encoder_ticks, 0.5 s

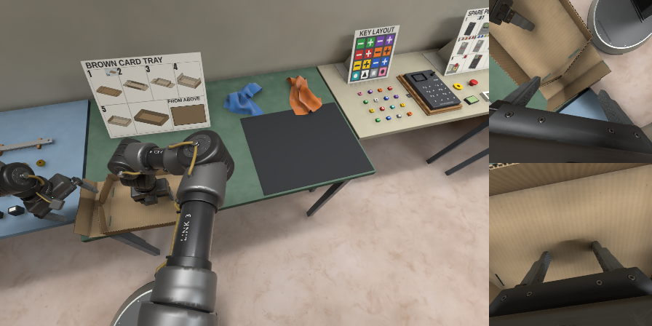R joints 83 15 -110 91 -69 -8 159, 501 -122 795, 0 0 -100, 12 -99 0, 80. L joints 96 21 -113 110 -57 -2 37, 477 100 886, 3 -20 -98, -65 74 -17, 110. Torso joints 739. Base. Camera 185 -363 1606, 47 -9 -88, -12 -99 4
2991,2218,800,3085,1268,1963,3857,80,3142,2290,764,3295,1396,2021,2468,110,739,0,0,2048

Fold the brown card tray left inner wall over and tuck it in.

2988,2217,799,3083,1270,1964,3853,80,3127,2273,776,3260,1381,2027,2695,110,736,0,0,2048
